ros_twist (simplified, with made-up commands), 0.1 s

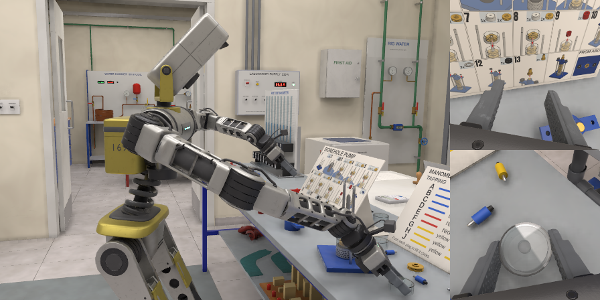R 698 -209 20, 72 -4 -70, -6 -100 0, 55. L 453 360 187, 72 0 -70, 0 -100 0, 50. Base. Camera 382 -1194 476, -12 98 -13, 99 13 1

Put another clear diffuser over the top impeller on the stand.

right_twist: {linear: {x: 0.000, y: 0.001, z: 0.035}, angular: {x: 0.00, y: 0.00, z: 0.00}}
right_gripper: {position: 0.049}
left_twist: {linear: {x: 0.000, y: 0.000, z: 0.000}, angular: {x: 0.00, y: 0.00, z: 0.00}}
left_gripper: {position: 0.050}
cmd_vel: {linear: {x: 0.000, y: 0.000}, angular: {z: 0.00}}
